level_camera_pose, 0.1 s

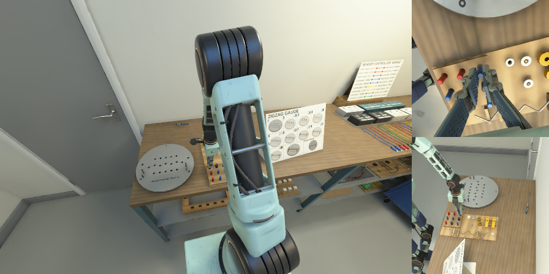R 22 636 458, 1 100 1, -19 -1 98, 10. Base. Camera 693, 0 69 72, 100 0 0
R506659364501600501481499598010 B500500500

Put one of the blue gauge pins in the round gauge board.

R504651364501600501481499598000
